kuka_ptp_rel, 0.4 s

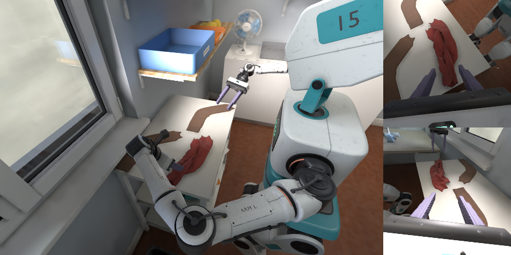R joints 83 96 -90 108 -36 56 -75, 419 -304 919, 33 78 -54, 92 -39 0, 70. L joints 90 44 -88 79 -60 82 -73, 505 159 885, -15 -50 -85, -96 28 0, 70. Torso joints 271. Base. Camera 217 593 1545, 31 -68 -66, -92 -39 -2

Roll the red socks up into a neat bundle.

R: PTP_REL {A1 3.50, A2 5.64, A3 -3.53, A4 2.04, A5 -0.09, A6 0.18, A7 -0.45}
L: PTP_REL {A1 0.54, A2 -5.32, A3 -1.04, A4 -4.17, A5 1.17, A6 0.31, A7 -2.16}
SET_base({forward 0.0, left 0.0, turn_left 2.45})
